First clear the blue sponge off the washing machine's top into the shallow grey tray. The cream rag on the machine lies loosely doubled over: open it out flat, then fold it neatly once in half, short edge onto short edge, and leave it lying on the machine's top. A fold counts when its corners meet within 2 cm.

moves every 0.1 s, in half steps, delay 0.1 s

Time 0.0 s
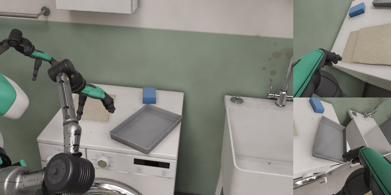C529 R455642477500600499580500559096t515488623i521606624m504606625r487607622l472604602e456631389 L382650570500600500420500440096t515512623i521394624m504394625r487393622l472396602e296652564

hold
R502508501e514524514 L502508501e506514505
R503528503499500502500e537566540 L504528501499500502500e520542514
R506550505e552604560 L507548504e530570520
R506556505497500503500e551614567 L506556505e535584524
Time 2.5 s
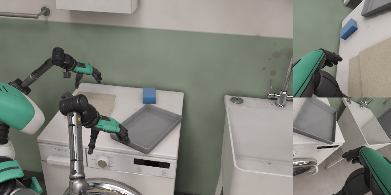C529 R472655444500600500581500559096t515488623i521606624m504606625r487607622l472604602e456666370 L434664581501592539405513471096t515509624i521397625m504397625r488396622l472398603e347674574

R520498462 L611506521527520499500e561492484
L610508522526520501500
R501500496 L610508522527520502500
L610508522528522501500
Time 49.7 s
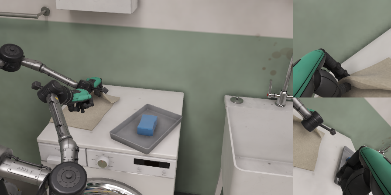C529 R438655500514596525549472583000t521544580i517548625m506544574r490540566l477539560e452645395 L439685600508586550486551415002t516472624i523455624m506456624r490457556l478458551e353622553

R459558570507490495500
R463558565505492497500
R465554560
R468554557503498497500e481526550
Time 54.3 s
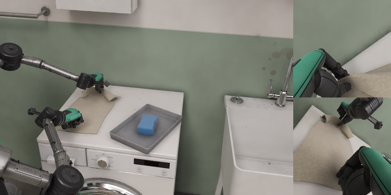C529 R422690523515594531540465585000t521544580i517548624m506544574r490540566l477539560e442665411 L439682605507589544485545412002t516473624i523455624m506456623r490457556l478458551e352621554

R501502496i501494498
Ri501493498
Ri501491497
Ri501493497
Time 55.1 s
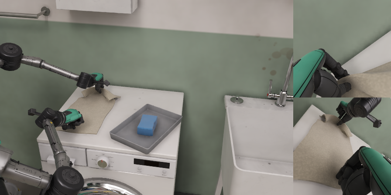C529 R422690522515594531540465585000t521544580i518544623m506544574r490540566l477539560e443665410 L439683605507591542485542411002t516473624i523455624m506457623r490457556l478458551e352621554

R499502492 L501516496476500503500
R499502492e504494493 L500516497472500505500
R501502490i501495498e505494491 L500514497472500505500
R501502490i501495498 L500512500472500505500
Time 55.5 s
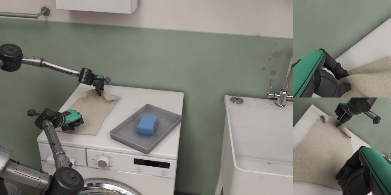C529 R422690521515594531540465585000t521544580i518541622m506544574r490540566l477539560e443664409 L439686603504597525484526405002t516473624i523455624m506457623r490457556l478458551e352622554

R498502490 L500514500472500505500
R498502493 L500510503475500505500
R498504493 L500508503479500503500
Ri500497499 L499506502486500501500
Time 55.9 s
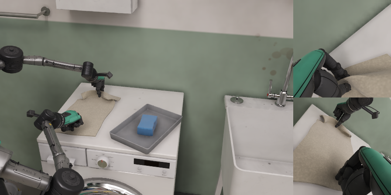C529 R422690519515594531540465585000t521544580i519541622m506544574r490540566l477539560e443664408 L439688603500600507483507402002t516473624i523456624m506458623r490457556l478458551e354624553

hold
R501502498i500497499
L500504500
Ri500497498 Lt503462485
Ri500498498 L502504501t502470490i498505497m499502497r500501501l500501501
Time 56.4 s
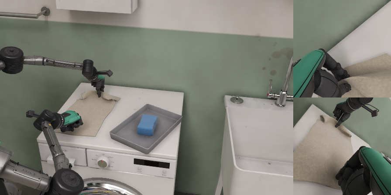C529 R422690519515594531540465585000t521543580i518542623m506544574r490540566l477539560e443664407 L439689603501600502483502401002t516474624i523456624m506458623r490457556l478458551e354625553

Ri500499499 L500504503t500496499i502481504m501477504r500501502l501502505
Ri500500499 L500504506t499520501i502457504m501456504r500502505l501503506
Ri500501500 L501504508t498528500i500457501m501460502r500502508l501502507
Ri499501500 L501504508t499531499i498466497m501470499
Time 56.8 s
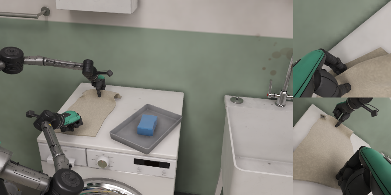C529 R422690518515594531540465585000t521543581i518543623m506544574r490540566l477539560e443664407 L439689603501600502483503401035t516479625i525431628m506429627r490459560l479461555e354625552

Ri499502500 L502506507t499522497i496476493m500479496
Ri499503501 L503504505t500515497i496484495m501484497r500500502
L502502504i500498500l500500501
Ri499504501 L500502506t501504500i502509503m500499501
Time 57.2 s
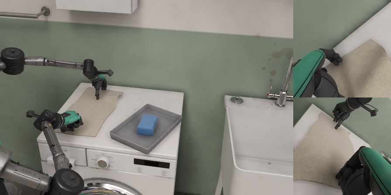C529 R422690518515594531540466585000t521543581i518544623m506544574r490540566l477539560e443664407 L439689605500600502483502401093t515507622i521399622m507399623r490460566l479461559e355626552

L502502507t500489502i502514503m499508502l500499500
Ri499504501 L502502507t500493502i501505501m499505502
Ri499505501 L500504506t500490501m500507501
Ri498505502 L500506506t501489502i500505501m500505501r500500499
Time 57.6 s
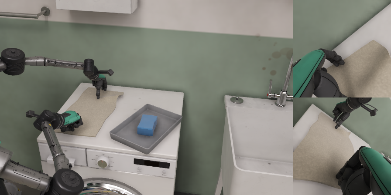C529 R422690518515594531540465585000t521543581i518544623m506544574r490540566l477539560e443664407 L439689606500600502483502401081t515503624i523410625m506405625r490460566l478461559e356626551

Ri498506502 L502506507t501481501i500510500m500508500r500500497l501500497
Ri498506502 L502506507t501482501i500511500m500507500
Ri498506502 L501508508t501489500i500506500m500504500r500500497
L501508508i500504500m500504500r500500497l501500498
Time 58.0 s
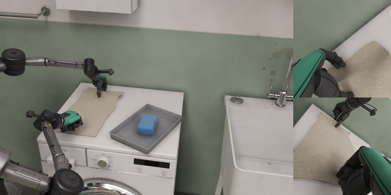C529 R422690518515594531540465585000t521544580i517549625m506544574r490540566l477539560e443664407 L440689607500600502483502401059t515490625i524419625m506413625r490460563l479461557e357626551

L501506508i500503500m500503500l500500498
Lt500497500r500500497l500500498
Ri499502500 Lt500498500i500502500r500499498l500499499
L500506503m500501500r500499500
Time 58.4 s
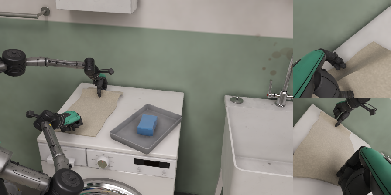C529 R422690518515594531540465585000t521544580i517550625m506544574r490540566l477539560e443664407 L440689608500600502483502401055t515489625i523422625m506416625r490460560l479460554e357627550

Ri499501500 Lr500499502l500500501
Lt500498500r500500502
L499490502t500502500i500495501m500496500r500500502l500500502
L498470499t500512501i500483502m500487501r500500502l500500502
L496450486t500521499i500474500m500479501r500499503
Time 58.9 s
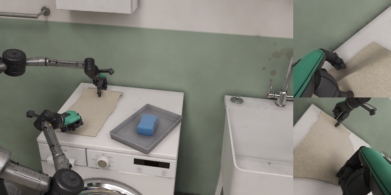C529 R422690518515594531540465585000t521544580i517549625m506544574r490540566l477539560e443664407 L440688608500600502483502401056t515490625i523422625m506416625r490459562l478460555e357626550

L493442468t500519498m500482500r500500502l500500502
R500502497 L488454443i500487497m500489499r500500502
R500504494i499503501 L485476422l500500502
R498504490 L481492411r500500502e469478515
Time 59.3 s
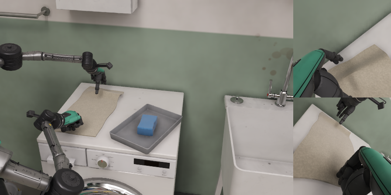C529 R422690518515594531540465585000t521544580i517548625m506544574r490540566l477539560e444664407 L438678602501600503483503401096t515511624i524396625m506395626r490459564l478460558e352621554

R497504485i499501500 L481496408r500501501e478480510
R497504482 L483494409l501501501e484484507
R498504480i500496499 L483494412e489486504
R497502482i500495499 L487496426
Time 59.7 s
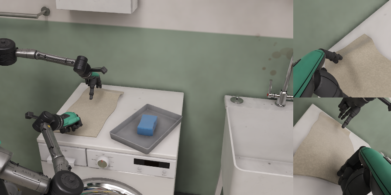C529 R422690515515594531540465585000t521544580i516553626m506544574r490540566l477539560e444664404 L434677581501600503483503401096t515512623i524394624m506394625r490460566l479461559e345616557

R499502483i501494498 L490496444
R498504487i501494498 L493500468
R498504490i500496499
Ri500499500 L501500498499500502500
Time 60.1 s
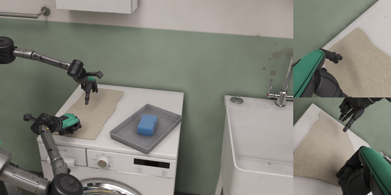C529 R421690512515594531540465585000t521544580i517547624m506544574r490540566l477539560e444664401 L433676571501600503483503401096t515512623i524394624m506394625r490460566l479461560e345615557

hold
L500500500
hold
R498502499
R500484497
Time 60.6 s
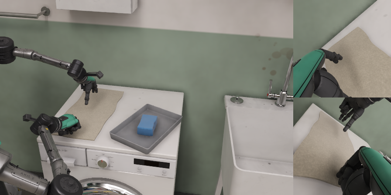C529 R421690512515594531540465585000t521544580i517548625m506544574r490540566l477539560e444664401 L433676571500600503483503401096t515512623i524394624m506394625r490460566l479461560e345615557

R500460494
R501432490e517472504
R504414483i500501500e521462500
R521420463e522458471
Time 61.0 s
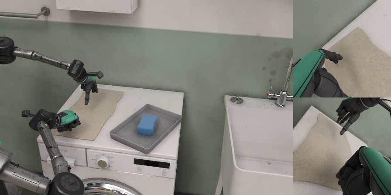C529 R421683511515594531540465585000t521544580i517546624m506544574r490540566l477539560e445661402 L433676571500600503483503401096t515512623i524394624m506394625r490460566l479461560e345615557

R543438440e519454432
R562458424496498505500
R570470418489494509500
R573476415488492511500
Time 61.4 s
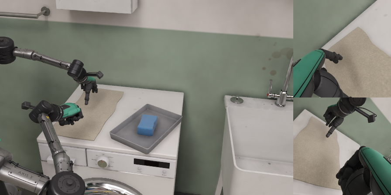C529 R430669498513595529540468586000t521544580i518545624m506544574r490540566l477539560e449649384 L433676571500600503483503401096t515512623i524394624m506394625r490460566l479461560e345615557

R573476415492492512500
R571476413499494507500
R572478412503496503500
R571480411507500498500
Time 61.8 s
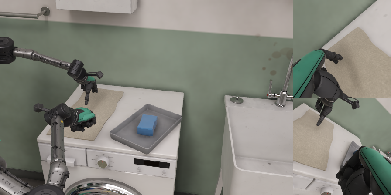C529 R445665480506596526537474589000t521544580i518545624m506544574r490540566l477539560e441635359 L433676571500600503483503401096t515512623i524394624m506394625r490460566l479461560e345615557

R569480412508506494500
R568480414508508491500 L501512493
R568480414505508488500 L502526486
R568480414502506491500e430446453 L501538480500502500500
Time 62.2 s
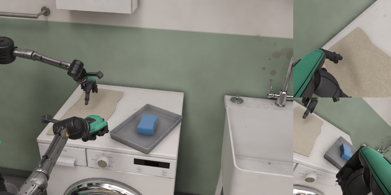C529 R457661464511595530539468587000t521544580i518545624m506544574r490540566l477539560e429623345 L433677571500600503483503401096t515512623i524394624m506394625r490460566l479461560e345616557

R566480417 L503540479
R555482432 L503538479500502500500
R541488448500500500500 L503534481
R523494473 L501524490
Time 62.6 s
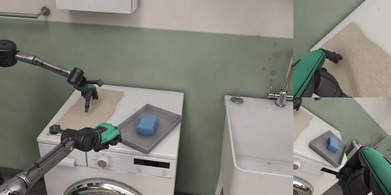C529 R470657448515594531540466585000t521544580i518545624m506544574r490540566l477539560e417613338 L433685567500600503482503402096t515512623i524394624m506394625r490460566l479461560e347619556

hold
hold
hold
hold
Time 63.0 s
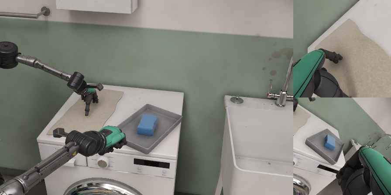C529 R473657445515594531540465585000t521544580i518545624m506544574r490540566l477539560e415613337 L433688565500600503482503402096t515512623i524394624m506394625r490460566l479461560e348620556

L500502500
L500506500
L498510499
R498498499 L498510499
L500510500
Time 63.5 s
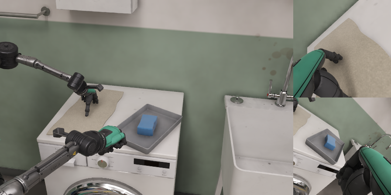C529 R473657445515594531540465585000t521544580i518545624m506544574r490540566l477539560e415613337 L433689565500600503482503402096t515512623i524394624m506394625r490460566l479461560e348621556

L500514500
L500500500
L498498499
hold
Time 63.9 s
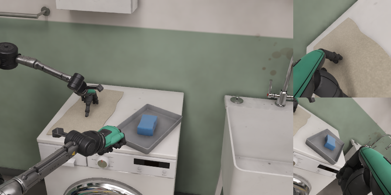C529 R473656444515594531540465585000t521544580i518545624m506544574r490540566l477539560e415613337 L433689565500600502482502402096t515512623i524394624m506394625r490460566l479461560e348621556

hold
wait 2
Lt500498501i500503501m500503500
L500504500t500495501i500505501m500505500
Lt500496501
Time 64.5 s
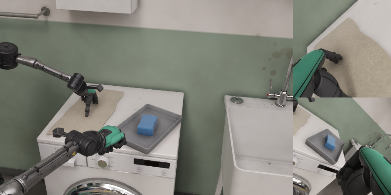C529 R473656444515594531540465585000t521544580i518545624m506544574r490540566l477539560e415613337 L433689565500600503482502402096t515512623i524397625m506395625r490460566l479461560e348621556

L500506500t500494501i500506500m500505500
Lt500491501i500506500m500505500
Li500506500m500506500
Lt500490501i500506500m500506500
